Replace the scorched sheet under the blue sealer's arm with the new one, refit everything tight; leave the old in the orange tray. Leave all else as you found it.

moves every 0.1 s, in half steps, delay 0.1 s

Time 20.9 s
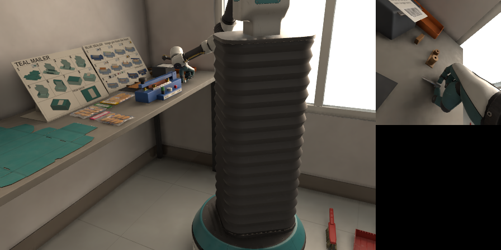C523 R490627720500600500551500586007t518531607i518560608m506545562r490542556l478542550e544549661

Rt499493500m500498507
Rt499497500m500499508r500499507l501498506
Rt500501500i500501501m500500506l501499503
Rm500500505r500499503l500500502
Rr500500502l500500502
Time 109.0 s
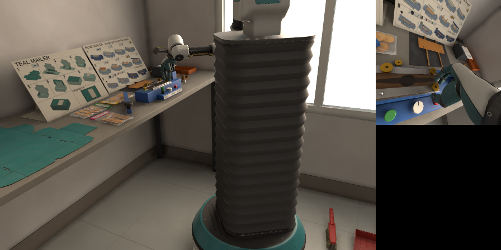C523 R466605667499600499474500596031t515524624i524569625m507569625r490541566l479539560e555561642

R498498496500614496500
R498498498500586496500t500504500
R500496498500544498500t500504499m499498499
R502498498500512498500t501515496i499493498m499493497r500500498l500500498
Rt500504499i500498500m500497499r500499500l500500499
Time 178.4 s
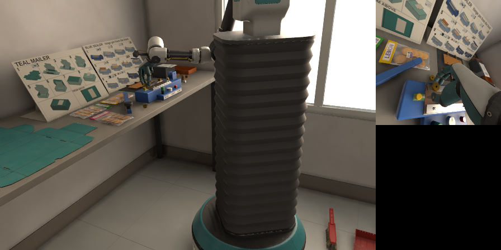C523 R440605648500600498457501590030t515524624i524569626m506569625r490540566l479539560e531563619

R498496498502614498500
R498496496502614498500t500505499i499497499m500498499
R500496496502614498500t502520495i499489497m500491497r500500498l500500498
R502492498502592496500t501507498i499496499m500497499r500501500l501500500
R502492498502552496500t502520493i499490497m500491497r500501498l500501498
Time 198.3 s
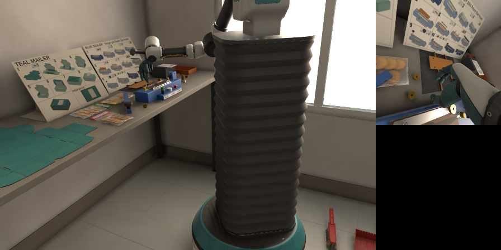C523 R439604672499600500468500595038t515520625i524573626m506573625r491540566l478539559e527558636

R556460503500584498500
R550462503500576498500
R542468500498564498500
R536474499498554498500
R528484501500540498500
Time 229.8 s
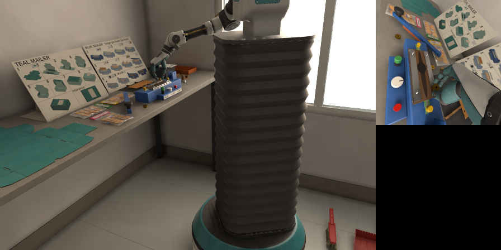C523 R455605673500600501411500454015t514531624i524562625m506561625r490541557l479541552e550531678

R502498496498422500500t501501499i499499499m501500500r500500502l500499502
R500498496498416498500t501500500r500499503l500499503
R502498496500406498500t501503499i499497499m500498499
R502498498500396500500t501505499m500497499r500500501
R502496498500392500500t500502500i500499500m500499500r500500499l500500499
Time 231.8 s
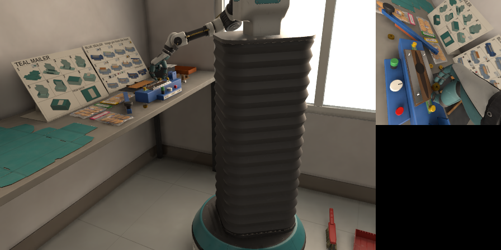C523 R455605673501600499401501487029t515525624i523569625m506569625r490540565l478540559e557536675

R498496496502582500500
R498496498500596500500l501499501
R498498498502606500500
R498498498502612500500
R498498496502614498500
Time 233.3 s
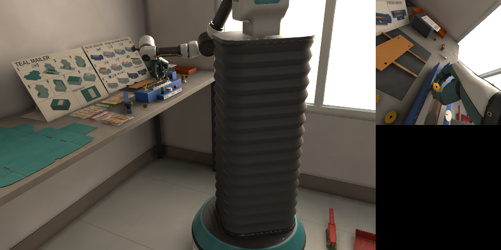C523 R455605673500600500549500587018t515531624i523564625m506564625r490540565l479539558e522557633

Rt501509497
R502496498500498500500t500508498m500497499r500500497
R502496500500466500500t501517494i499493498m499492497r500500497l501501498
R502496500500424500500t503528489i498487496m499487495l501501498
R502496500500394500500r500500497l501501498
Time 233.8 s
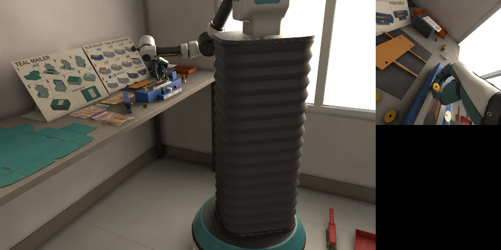C523 R455605673500600500535500594015t516532623i523562624m506562624r490540561l479540555e528559635

R502496500500386500500m500489495l500500498
R500496500500384502500t502524491i499489497m500491496r500501498
R500496500500384502500t501520493i499491497m500494497r500501498l500501498
R498496498500386502500t501516495i499493498m500496498
R498496498500386500500t500512496i499495498m500498499r499501498l500501499
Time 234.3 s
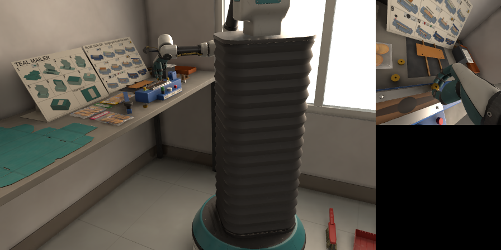C523 R455605674501600500443500582013t516533624i524563625m506560624r491541558l479541552e552556652

R498496496498388500500t500509498i499496499m500499500l500501499
R498496496498390502500t500507498i499496499m500499500r499501499
R498496496498402502500t500508498r500502499
R498498496498418502500m500497499
R498498496498428502500t500506498i500496499m500498499
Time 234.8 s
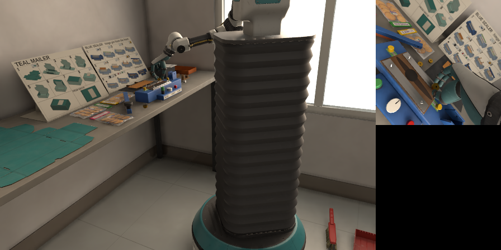C523 R455605674501600501400501506015t515533624i523564625m506561625r490542556l478542551e557538673

R500498496500432500500t500505498i500497499m501499499
R500498496500432500500r500500501l500500501
R500498496500432500500t501507498i499496499m500498499
R500498496498432500500t502511497i499494499m500495499
R501498494498426498500t502516495i499492498m500493498
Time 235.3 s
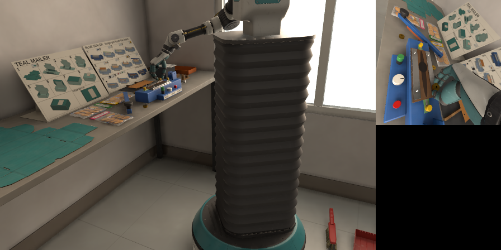C523 R455605674500600501414500450015t515532623i523563625m506562624r490543557l478542551e549531678

R501496494498420498500r500500499
R501498494500412500500i499491497l500500499
R502498496500402500500t502516495
R502498496500394500500t501511497i499495498m500496498
R502498496500390498500t500503500i500499500m500499500l500500501
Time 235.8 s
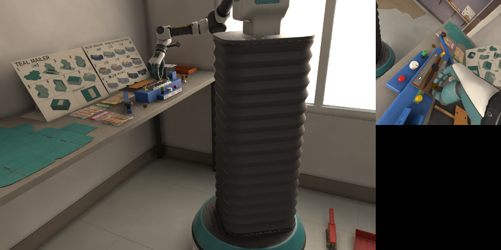C523 R455605674499600501470500404014t515533623i523563625m507561625r490543556l478542551e527537668

R503496494500408498500t500499500i500501500m500501500r500500501
R505496494500480498500t500497500i500503500m500504500
R504498498502556498500t500496499i500506500m500507500
R510498503502602498500t499496499m500507500r500498504l500500502
R508494501502612500500t500495500r500499504l501498505
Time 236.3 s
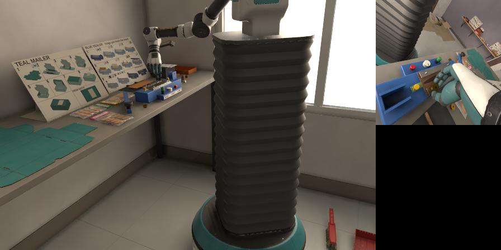C523 R454605673500600500491500400024t515528624i523567625m507566625r490543557l478542552e526537667

R504494498500606500500t500497501r500499503l501499503
R501494494500594502500r500498504l501497504
R498496496500584502500r500498504l501498503
R498496496500576502500
R498496498500572502500r500500502l500500502
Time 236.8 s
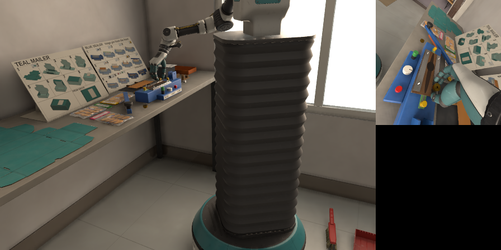C523 R455605673501600500421501439030t515524624i524569625m507569625r490539564l479538558e549531678

R500498496500568502500m500500501r500500502
R501498494500568502500
R498496496502568502500r500501501
R498496496502568502500
R498496496502576502500
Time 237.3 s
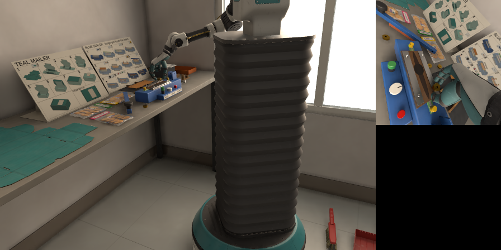C523 R455605673501600500400501494030t515524624i524569625m507569626r490540566l478539559e557538674

R498498496502590500500
R498496498502602500500
R498498498502610500500
R498498498502612500500
R498498498502614500500
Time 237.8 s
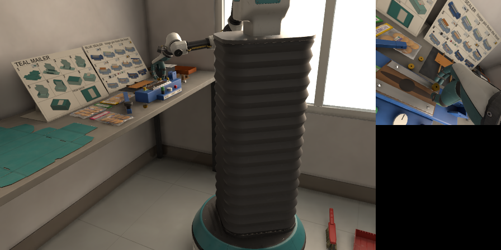C523 R455605673500600499428500570030t515524624i524569625m507569626r490540566l478539559e553555653

R498498498502614498500
R500498496500614498500
R500496496500614498500t500505500i500496501m500496500
R500496498500614498500
R500496498502576496500t500505500i500495500m500494500
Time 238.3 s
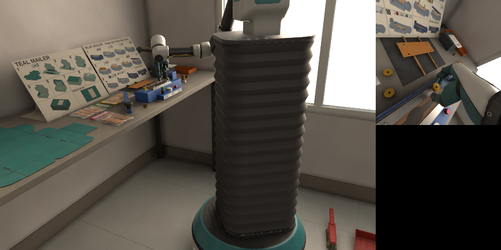C523 R455605673499600499517501598026t515526625i524568626m507567626r490540566l478539559e529559635

R500496498500494496500t500503499m500497499
R502496496500424498500t501515496i499491497m499492497r500500498l500501499
R506496499500392500500t500504499i500497499m500497499r499500500l501500500
R504494498500384500500t501513496i499493498m499492497r500500498l501500499
R502494498500384500500t501523491i498489496m499488495r500500497l501500497
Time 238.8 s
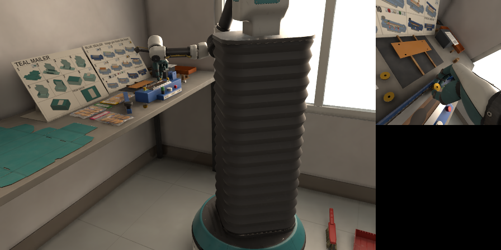C523 R455605673500600500487500599016t517531624i524562625m506563625r490540565l479539559e541560641

R502494498500386502500t500525490i498488496
R502494498500386502500t499522491r500500497
R502494500500386502500t499520493i499489497r500500497l500500498
R502494500500390500500t498518494i499490497m501490496l500500498
R502494500500398500500t498515495i499492498m501492497r500500497l500501498
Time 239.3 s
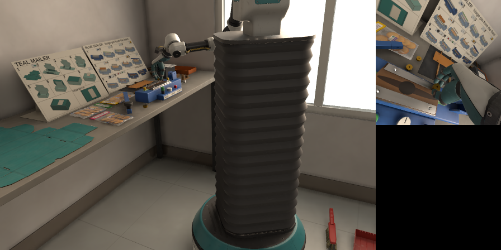C523 R455605673500600500411500545013t517533623i524561625m505561625r490540561l479539555e558546665

R500494500500410502500t497512496i499494498m501493497r500501497l500501498
R500496498498422502500t497508498i499496499m500495498l500501498
R500496500498428500500t497505498i499497499m500496498l500501498
R500496500500432500500t498504499i499498500m500496499r499501499
R500496500500432500500m500496499l500501499
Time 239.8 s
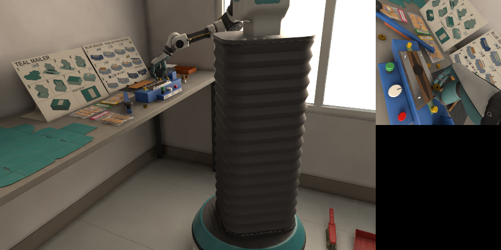C523 R455605673500600500403500475015t515532624i524561625m507563625r490541557l478541552e554533677

R500496500500432500500t499507498i500497499m499495498r499501499
R500496500498430498500t499509498m499494498r500501499
R500496500498424500500t499507498m500495498
R500496500498416500500t499508498m500494498r500501499
R498496500500406500500
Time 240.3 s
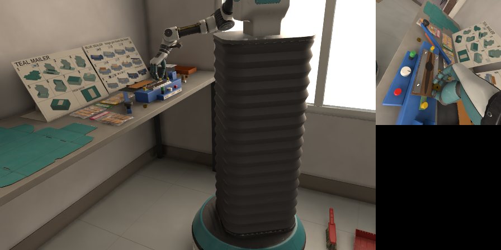C523 R455605673500600501435500424015t515532624i524561625m506563625r490542556l478542551e541534675

R498496498500396500500t499506498i499497499m500495498
R498496496500390498500t500502499i500499499m500498499
R498496496500390498500t500499500i500501500m500501500
R501494494498418498500t500497500i500503500m500502500
R501494492498458498500
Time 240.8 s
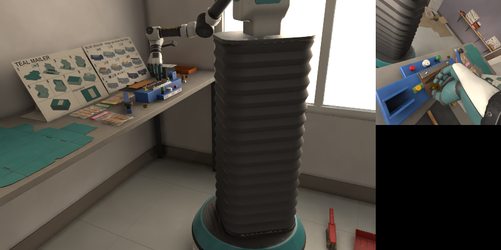C523 R455605674499600501516501401017t515531624i524563625m507564625r490543556l478542551e512536658

hold
hold
hold
hold
hold
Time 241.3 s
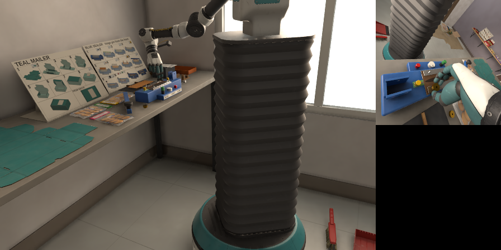C523 R455605673500600500526500404021t515529624i524565625m507565625r490543556l478542551e510536657

R502494498500506500500t500499500i500501500m500502500
R502496498500538500500t500496500i500504500m500504500r500498503l500499501
R504496500502576500500r500498506l501498505
R506496501500602500500r500499505l500499504
R506494499500610502500t500498501r500500503l501498504
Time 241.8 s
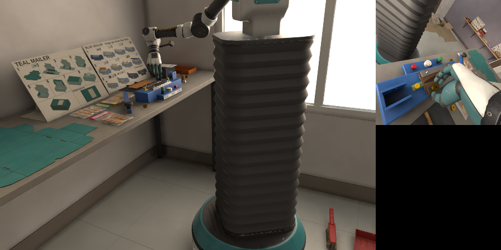C523 R454606674501600501493501400028t515526624i524568625m507569625r490541560l478540554e525538666

R505494494498606502500i500501501r500500502l501498503
R503494492498594502500r500500502l501499503
R499496494498586502500r500500502
R498496496500580502500r500500502
R498496496500574502500r500500502l500500501
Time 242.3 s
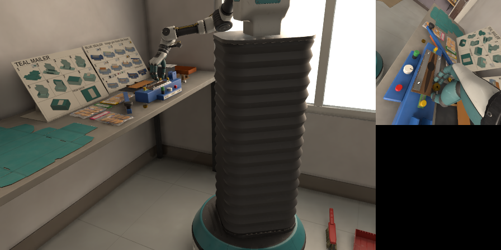C523 R455605673501600500422501437030t515524625i524569626m507569625r490541563l479539558e548531678

R500496496500570502500l500500501
R500498496500568502500r500500501l500500501
R498496496500568502500r500499501
R498496496502568502500
R500498496502578502500
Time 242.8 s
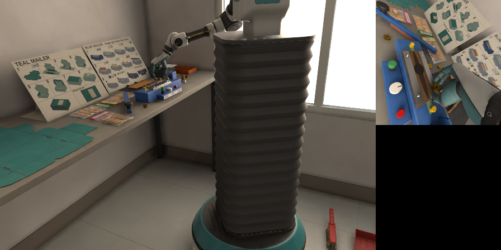C523 R455605673501600499400501492030t515524625i524569626m507569625r490540566l479539559e557537674

R500500498502590500500
R498498498500600500500
R498498498502608500500
R498498498502614498500
R498498498502614498500
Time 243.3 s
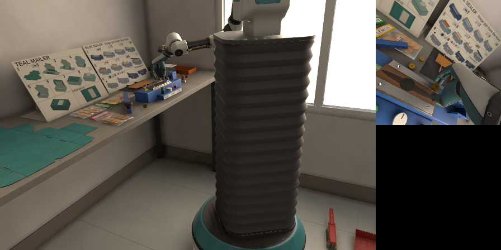C523 R455605673499600499426500568030t515524625i524569626m507569625r490540566l479539559e553555653

R498498498500614498500
R500498496500614498500
R500498496500616498500t500504499i500497499m500499499
R500498496500614498500t501516496i499491498m499493498r500500499l500501499
R500496496500582496500t500506500i500494500m500495500r500500501l501500500
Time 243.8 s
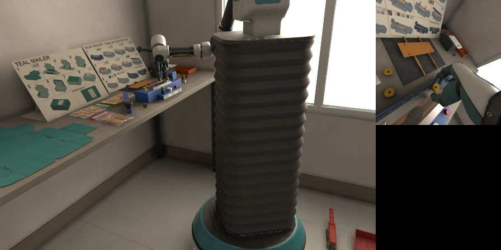C523 R455605673499600499516501599027t515526624i524568625m507569625r490540566l479539559e529559636

R500496496500502496500r500500501
R502498498500428498500t500496501i500501500m500502501r500500501l500500501
R506498499500392500500t502515495i499493497m499494497r500500498l500500499
R506494499500386500500t504533486i497483494m499484493r500500497l500500497
R502496498502384500500t505536483i497481493m499482492
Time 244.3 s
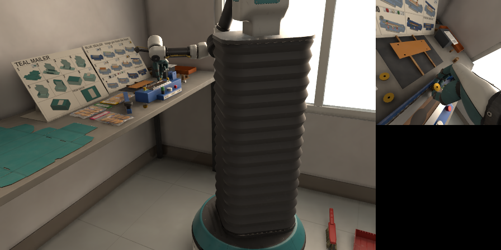C523 R455605673500600499489501599015t515532623i524562624m506563624r490540565l479539559e541560641

R500496500502384500500t504532485m500484494r500500497l501501497
R500496500500386500500t503529487i498485494m500487494r500500497l501501497
R500496498498388500500t502525490i498487496m500489496
R500496498498390502500t501520493i498490497m499491497r500500497l500500498
R500496498498396502500t501513496i498494498m500494498l500500498
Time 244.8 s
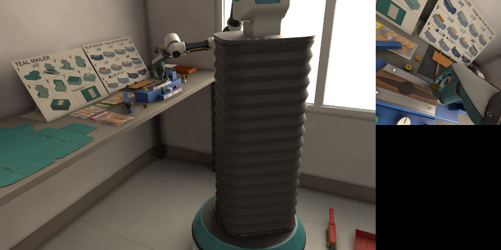C523 R455605673501600500411501546013t515534623i524561625m506562624r490540561l479540554e558547665

R500496498498410502500t501508498i498495499m500496499r500501497l500500498
R498496498500424500500t501505499i499497499m501497499r500501497l500501498
R500496498500430500500t501503499i499498499m500498499
R500498498498430500500t501502499i500499499m500499499r500502499l500501500
R500498500498432500500r500501501l500500501
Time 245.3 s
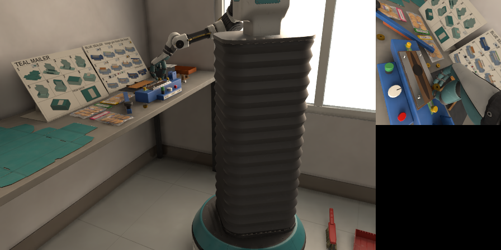C523 R455605673500600501402501482015t514532624i524562625m506563625r490541557l479541552e556535676

R500496498498432500500t501506498i499497499m500497499l500500502
R500496498500428500500t501512497i499494499m500495499
R500496498500422500500t502520493i498490497m500491496
R498496496500416500500t502523491i498488496m500489495r499501499l500501499
R498496498500404500500t502520493i498489496m500489496r499501498l500501498
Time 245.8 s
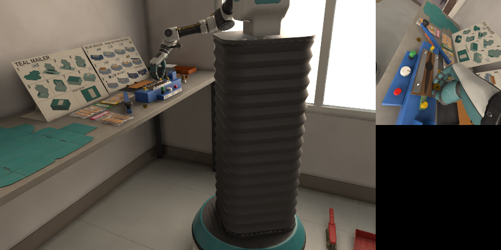C523 R455605673500600501435501424014t515533623i523561625m506563625r490542558l478541554e541534675

R500496498500394500500t502518494i499490497m500490497
R500496496500392498500t501516495i499491497m499491497
R500498496500394498500t501514496i499493498m499492497r500501499
R501496494500420498500t500511497i499494499m500494498
R503494492500458498500t500509498i499496499m500495498l500500499
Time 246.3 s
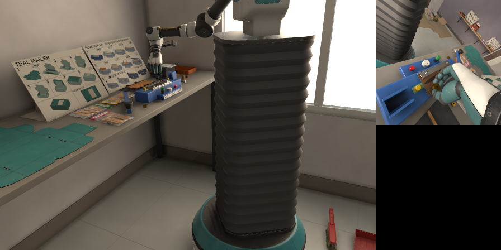C523 R455605674499600499516499401014t516533624i524561625m506562625r490543556l478542552e512536658

R503496494t500508498i499497499m500497499
Rt499506498i499498499m500498499
Rt499504499i499499500m500499500r500499501l501500501
R502494496t499503499i499500500m501500500r500499502l501499502
R502490496r500499503l501499503
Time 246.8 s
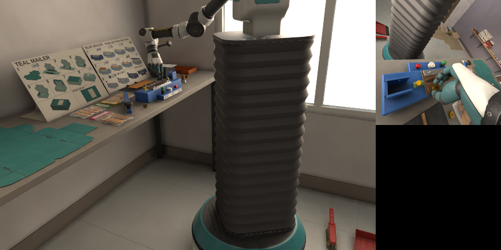C523 R455605673499600499527499404016t515531624i523561625m506563625r490543556l478542551e510536657

R502482496i500499500r500499503
R502472496t500505499
R502466498t500506498i500498499m499498499
R504466498m499497499r500500499
R506472501t500506499i500497499m499496499
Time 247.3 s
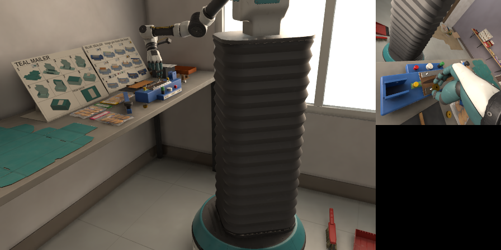C523 R455600673500600499527500404016t515531624i523562625m507564625r490542560l478541554e513536660

R504482498t501508498i500495499m500495498l500500499
Rt501513496i499493498m500493497r500501499
Rt501514496m500493497r500501498l500501498
Rt501511497i499495499m500494498r500501498
Rt501509498i499496499m500495498
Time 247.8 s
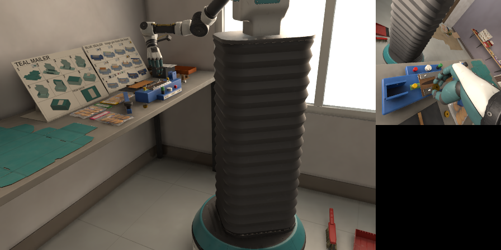C523 R455598673500600500527500404014t515532624i524560625m506563625r490543558l478541552e514536661

Rt501508498r500501499
R502496498t501506499i499497499m500496499r500500499
R502496500t500505499i500498499m500497499r500499500
Rt500504499i500499499m500498499r500499502l501499501
Rt500503499r500499503l501499502
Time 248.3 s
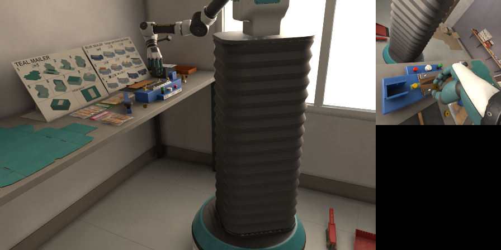C523 R455598673500600499527500404016t515531624i524561625m507563625r490542557l478542552e514535661

Rr500499503l501499503
Rt500504499i500499500r500499503
Rt501508498i499497500m499496499r500500501
R504488496502502500500t501512497i499496499m499495498r500501499l500500499
R504474496502506500500t501511497r500501497l500500498
